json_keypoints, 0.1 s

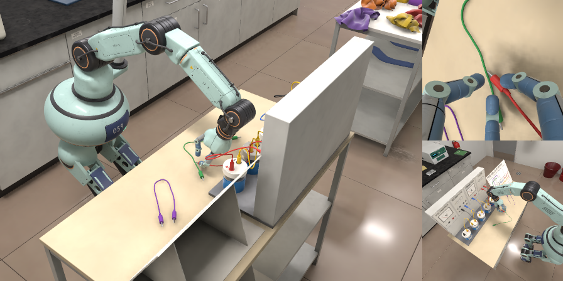R 483 -100 37, -48 1 -88, 87 -9 -48, 24, tips 0 -20 147, 17 10 147, -18 10 146. Base. Camera 1028 -1092 984, -37 70 -61, 88 48 2
{"arm": {"points": [540.3, -101.3, 142.3, 463.3, -98.4, 47.7, 501.8, -102.3, 26.6], "thumb": [0.0, -20.2, 147.1], "index": [17.0, 9.8, 146.5], "middle": [-17.7, 9.9, 146.4]}, "base": [0.0, 0.0, 0.000]}

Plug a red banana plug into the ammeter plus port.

{"arm": {"points": [541.0, -102.0, 134.3, 463.9, -99.1, 39.8, 502.6, -103.0, 18.5], "index": [17.3, 9.9, 146.6], "middle": [-17.7, 10.6, 146.8]}, "base": [0.2, 0.0, 0.000]}
